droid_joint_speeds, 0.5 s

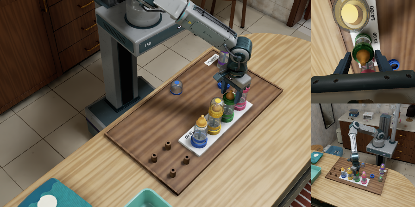R joints -140 -57 -122 95 -54 61 124, 609 -33 153, 0 0 -100, -100 0 0, 54. Torso joints 584. Base. Camera 1181 -906 1260, -49 43 -76, 65 76 1

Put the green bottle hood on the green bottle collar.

[0.08, 0.18, 0.25, -0.01, 0.15, 0.24, -0.34, 0.50, 0.000, 0.000, 0.000, 0.000]
